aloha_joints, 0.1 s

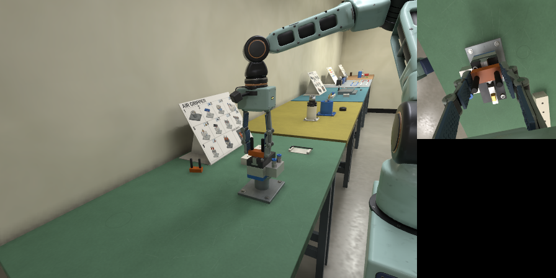R joints 85 50 96 120 -51 75 -58, 393 -111 158, 0 0 -100, 100 -1 0, 53. Torso joints 355. Base. Camera 115 488 400, 58 -76 -30, -80 -59 -8
[1.490, 0.864, 1.675, 2.090, -0.895, 1.313, -1.011, 0.38, 0.355, 0.000, 0.000, 0.000]

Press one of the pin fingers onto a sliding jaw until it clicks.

[1.490, 0.864, 1.675, 2.088, -0.894, 1.314, -1.011, 0.46, 0.355, 0.000, 0.000, 0.000]
